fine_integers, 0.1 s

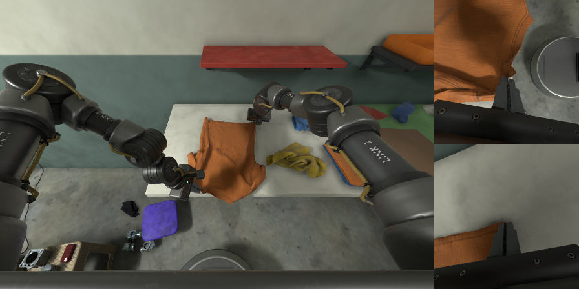R 792 -213 829, 49 -6 -87, -12 -99 0, 2. L 391 77 833, 16 -38 -91, -95 19 -24, 3. Base. Head 0 49. Camera 128 0 1395, 66 0 -75, 0 -100 0
79189,-21349,82915,30044,-1858,7923,225,39140,7673,83300,18316,-23338,6124,255,0,0,0,-17,8503

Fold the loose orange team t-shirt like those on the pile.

81580,-21849,82774,29900,-1695,8310,80,39150,7669,83287,18306,-23334,6109,204,-10,0,-1,-19,8502
